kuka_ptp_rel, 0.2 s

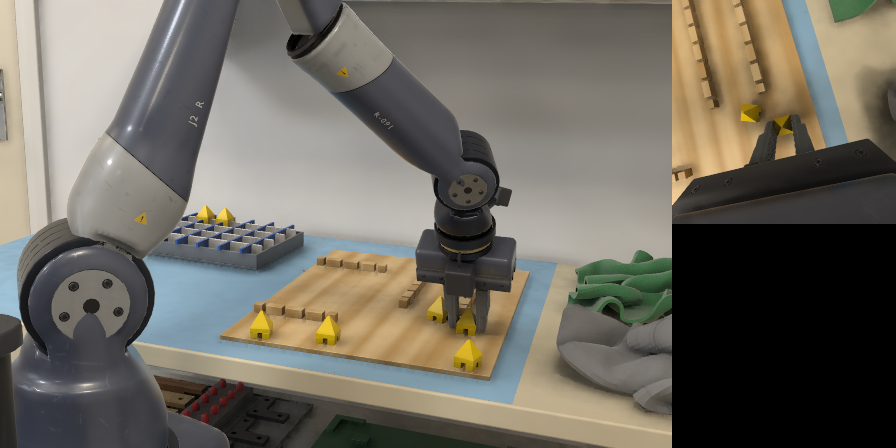R joints 48 31 99 32 37 -71, 420 -299 825, 42 0 -91, -1 -100 0, 23. Torso joints 382. Base. Camera -534 -448 1171, 92 31 -23, 33 -94 2

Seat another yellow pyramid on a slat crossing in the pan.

PTP_REL {A1 -0.01, A2 -1.17, A3 -0.57, A4 -1.15, A5 1.49, A6 1.47}
GRIP(15.4)
